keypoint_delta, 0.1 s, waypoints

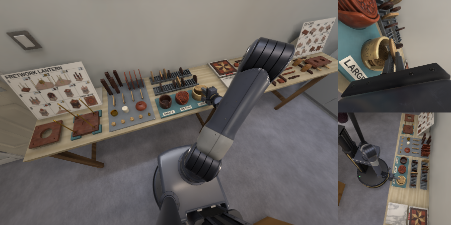R 238 583 562, -30 34 89, -11 -94 32, 8. Base. Head -12 57. Camera 1486, 0 84 54, 100 0 0

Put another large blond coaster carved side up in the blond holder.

R500507500498493503500508498 B500500500 E498499
